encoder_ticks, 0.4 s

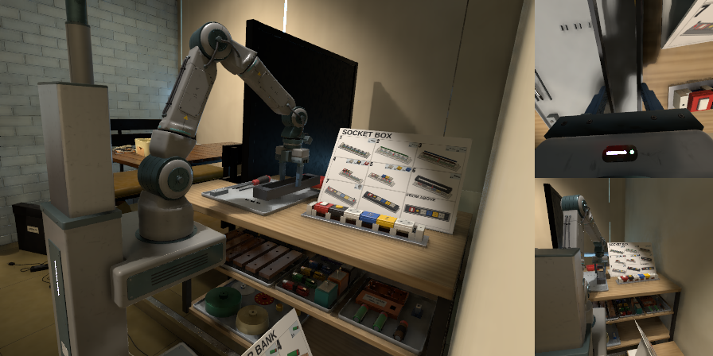R joints -2 16 -19 113 7 51 -22, 484 -102 75, 0 0 -100, 5 -100 0, 58. Torso joints 462. Base. Camera -367 -729 323, 74 64 -22, 66 -75 5
2020,2235,1836,3336,2122,2632,1794,58,462,0,0,2048

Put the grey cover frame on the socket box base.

2011,2136,1817,3397,2088,2665,1859,47,463,0,0,2048
